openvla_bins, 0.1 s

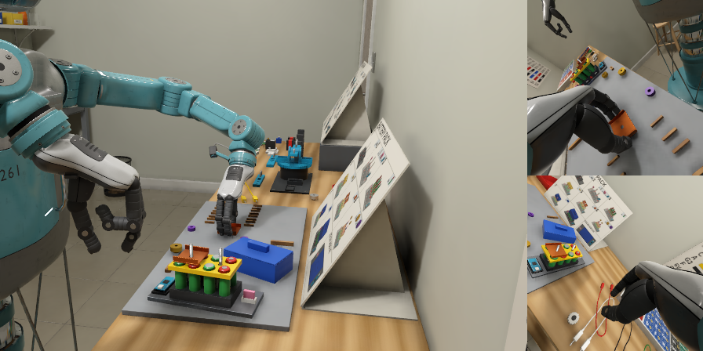R -186 81 575, -2 96 29, 100 -1 9, 12, tips 15 28 125, 15 66 125, 6 44 74. L -79 114 1081, -2 96 28, 19 -28 94, 44, tips 15 -16 125, 24 -76 125, 6 -76 125. Camera 442, 2 -96 -28

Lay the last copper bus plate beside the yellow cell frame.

128 128 128 128 128 128 32 128 128 128 128 128 128 128 128 128 128 123 126 128 128 128 79 128 128 128 128 128 128 128 128 128
